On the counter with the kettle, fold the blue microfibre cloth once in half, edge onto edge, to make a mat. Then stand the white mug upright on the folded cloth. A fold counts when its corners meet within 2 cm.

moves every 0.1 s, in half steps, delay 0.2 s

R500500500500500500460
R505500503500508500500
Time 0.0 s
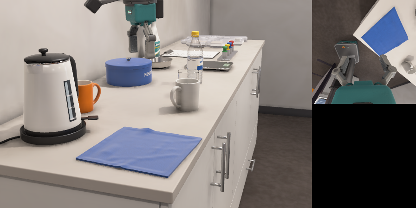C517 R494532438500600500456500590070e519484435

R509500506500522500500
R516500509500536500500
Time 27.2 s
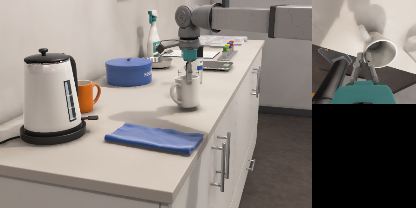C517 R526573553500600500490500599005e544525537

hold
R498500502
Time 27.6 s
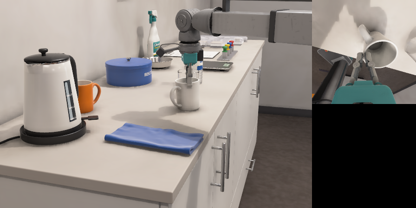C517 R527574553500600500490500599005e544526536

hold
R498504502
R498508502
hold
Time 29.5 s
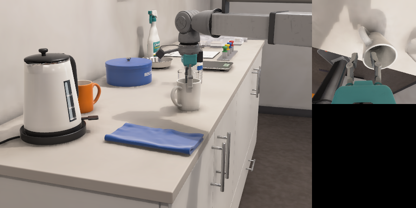C517 R526576553500600500490500599030e544528537

R500514500
hold
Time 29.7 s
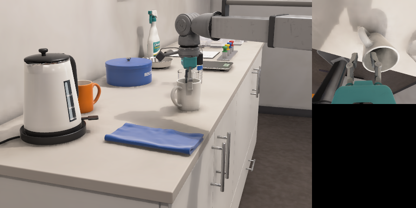C517 R526579553500600500490500599030e544531537

hold
hold
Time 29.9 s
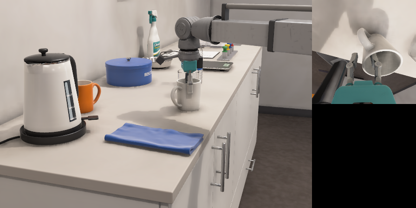C517 R526580553500600500490500599030e544532537

hold
R500500500500500500470
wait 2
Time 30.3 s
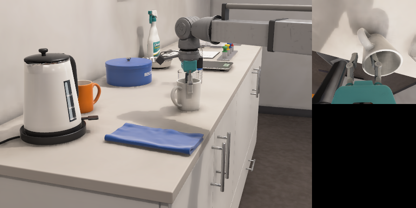C517 R526580553500600500490500599030e544531537

hold
hold
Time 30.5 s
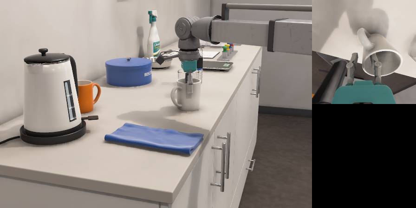C517 R526580553500600500490500599024e544531537

hold
hold
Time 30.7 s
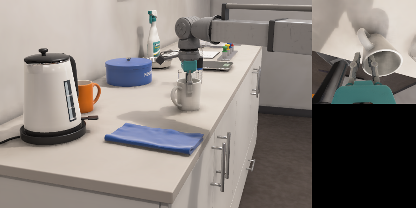C517 R526580553500600500490500599009e544531537

hold
hold
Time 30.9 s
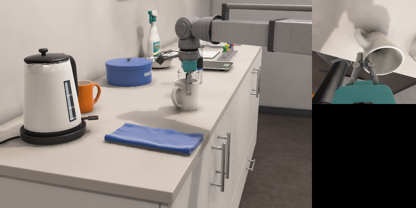C517 R526580553500600500490500599005e544531537

hold
R500496500
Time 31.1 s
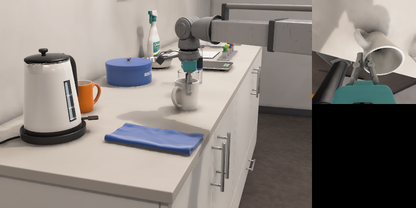C517 R526580553500600500490500599005e544531536

R500482500e500484502
R500466500e500468502
